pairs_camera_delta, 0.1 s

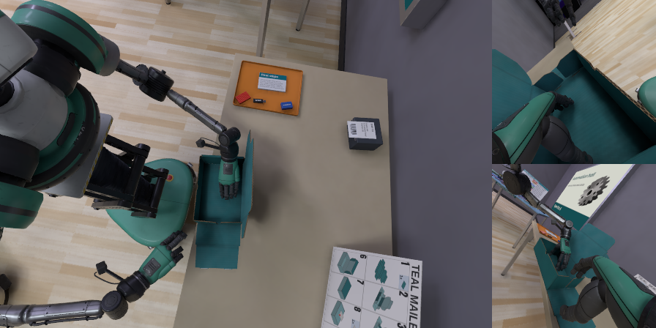R -229 258 798, 28 -7 96, 60 -77 -23, 62, tips 15 8 124, 24 86 125, 6 86 125, -10 40 66, -22 39 60. L -83 72 990, -4 35 94, 4 -94 35, 96, tips 15 12 122, 21 -105 124, 4 -109 125, -13 -107 121, -28 -104 102. Base. Camera 1756, 5 -33 -94

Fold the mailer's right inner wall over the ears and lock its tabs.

R: position x=+46 y=+17 z=+2 rotation rx=-3.3 ry=-1.5 rz=+10.9 grip=-1 thumb thumb_x=+0 thumb_y=+0 thumb_z=+0 index index_x=+0 index_y=+0 index_z=+0 middle middle_x=+0 middle_y=+0 middle_z=+0 ring ring_x=+0 ring_y=+0 ring_z=+0 little little_x=+0 little_y=+0 little_z=+0 | L: position x=-2 y=+3 z=+9 rotation rx=+1.3 ry=-0.6 rz=+0.1 grip=-7 thumb thumb_x=+1 thumb_y=-4 thumb_z=+1 index index_x=+0 index_y=+0 index_z=+0 middle middle_x=-1 middle_y=+3 middle_z=+2 ring ring_x=+0 ring_y=+1 ring_z=+0 little little_x=+0 little_y=+0 little_z=+0 | base forward=+0 left=+0 turn_left=+0.0
